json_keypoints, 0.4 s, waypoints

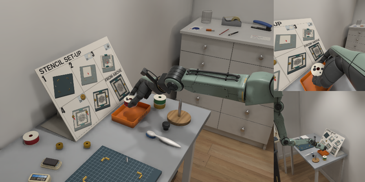R 598 -262 84, 63 8 -77, 13 -99 0, 30, tips 19 23 149, 20 90 150, 8 54 76, -13 52 68. Camera 422 639 658, 14 -85 -50, -99 -17 0
{"arm": {"points": [521.9, -272.5, 176.4, 594.7, -237.4, 84.2, 601.4, -287.2, 84.2], "thumb": [19.4, 22.7, 148.6], "index": [19.9, 90.1, 149.9], "middle": [8.0, 53.9, 75.8], "ring": [-13.5, 51.9, 67.7]}}

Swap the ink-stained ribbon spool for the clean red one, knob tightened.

{"arm": {"points": [534.4, -269.7, 166.7, 608.8, -243.9, 74.5, 612.6, -278.8, 74.5], "thumb": [20.4, 41.7, 145.6], "index": [21.9, 72.1, 146.9], "middle": [8.0, 54.4, 76.1], "ring": [-13.5, 52.0, 67.7]}}
